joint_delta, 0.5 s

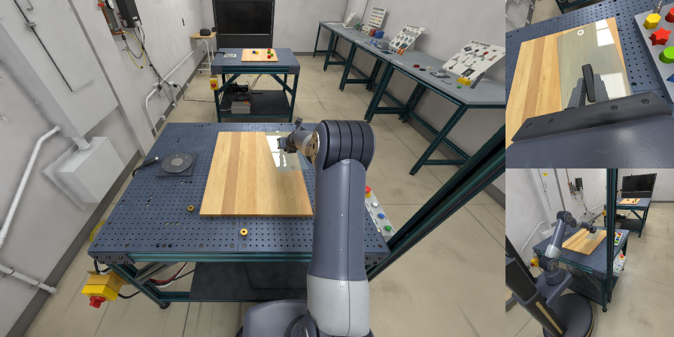R joints 2 50 66 30 17 145, 776 3 145, 75 11 -65, 14 -99 -1, 18. Torso joints 480. Base. Head 0 43. Camera 25 155 691, 73 0 -68, 0 -100 0

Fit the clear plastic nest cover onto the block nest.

R499499501501499499482 B505372494
